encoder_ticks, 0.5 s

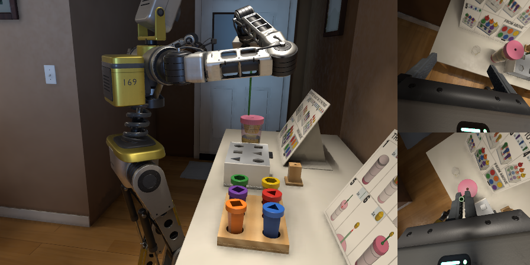R joints 95 38 -61 117 -94 95 44, 427 -82 1193, 43 29 -86, 56 -83 0, 7. L joints 69 69 -47 119 -95 76 15, 469 244 1136, 54 -34 -77, -53 -85 0, 110. Torso joints 452. Base. Camera -350 -1086 1274, 46 85 -27, 88 -47 1
3132,2486,1353,3377,981,3125,2547,7,2834,2836,1518,3400,965,2910,2217,110,452,0,0,2048

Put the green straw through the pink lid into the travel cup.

3120,2427,1320,3290,931,3098,2511,0,2834,2836,1518,3401,964,2910,2218,110,452,0,0,2048
